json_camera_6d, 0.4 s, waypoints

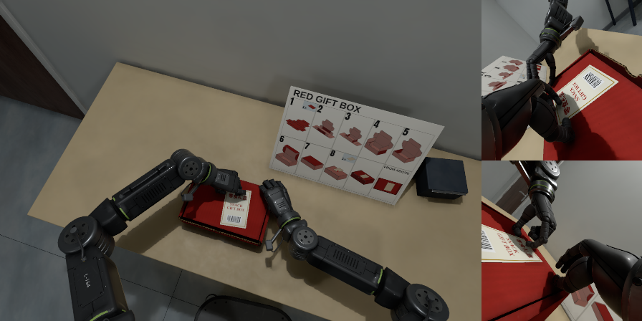R 71 94 976, -25 -20 95, -33 -90 -28, 12, tips 12 29 103, 18 53 105, 3 53 105, -10 54 102, -23 55 92. L -28 100 990, 13 40 91, -98 -9 18, 17, tips 14 -18 91, 14 -58 92, 5 -37 62, -8 -34 56, -18 -32 50. Base. Camera 1027, 0 -39 -92
{"right": {"position": [0.071, 0.094, 0.976], "rotation": [-0.910, 0.382, -0.160, -0.329, -0.901, -0.282], "gripper": 0.012, "thumb": [0.012, 0.029, 0.103], "index": [0.018, 0.053, 0.105], "middle": [0.003, 0.053, 0.105], "ring": [-0.010, 0.054, 0.102], "little": [-0.023, 0.055, 0.092]}, "left": {"position": [-0.028, 0.100, 0.990], "rotation": [-0.151, 0.912, -0.382, -0.980, -0.087, 0.179], "gripper": 0.017, "thumb": [0.014, -0.018, 0.091], "index": [0.014, -0.058, 0.092], "middle": [0.005, -0.037, 0.062], "ring": [-0.008, -0.034, 0.056], "little": [-0.018, -0.032, 0.050]}, "base": [0.000, 0.000, 0.000]}

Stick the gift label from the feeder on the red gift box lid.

{"right": {"position": [0.071, 0.097, 0.986], "rotation": [-0.910, 0.380, -0.163, -0.327, -0.903, -0.279], "gripper": 0.038, "thumb": [0.015, 0.003, 0.106], "index": [0.018, 0.053, 0.105], "middle": [0.003, 0.053, 0.105], "ring": [-0.010, 0.053, 0.102], "little": [-0.024, 0.055, 0.092]}, "left": {"position": [-0.024, 0.097, 0.981], "rotation": [-0.157, 0.909, -0.387, -0.953, -0.037, 0.299], "gripper": 0.001, "thumb": [0.015, -0.028, 0.087], "index": [0.014, -0.058, 0.092], "middle": [0.005, -0.037, 0.063], "ring": [-0.008, -0.034, 0.056], "little": [-0.018, -0.032, 0.050]}, "base": [0.000, 0.000, 0.000]}
